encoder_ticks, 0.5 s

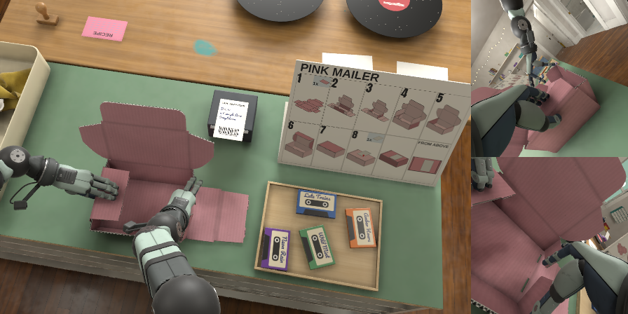R joints 146 0 24 117 30 1 22, 508 -134 71, -4 1 -100, 97 -24 -4, 81, tips 3 -23 96, 17 58 108, 4 125 89, -15 119 85. L joints 110 30 48 74 1 -57 -98, 545 76 74, -4 -29 -96, 12 95 -29, 45, tips 14 -31 104, 16 -88 105, 4 -91 105, -11 -90 102. Torso joints 618. Base. Camera 224 -263 1100, 38 0 -92, 1 -100 1
3712,2047,2320,3375,2385,2057,2299,81,3,-23,96,17,58,108,4,125,89,-15,119,85,3301,2385,2590,2893,2059,1402,927,45,14,-31,104,16,-88,105,4,-91,105,-11,-90,102,618,0,0,2048

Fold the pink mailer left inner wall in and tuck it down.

3718,2042,2329,3404,2390,2074,2321,81,2,-25,95,17,62,108,3,125,89,-15,119,85,3301,2383,2589,2892,2060,1402,927,42,14,-33,103,16,-87,105,4,-89,106,-10,-90,102,618,0,0,2048
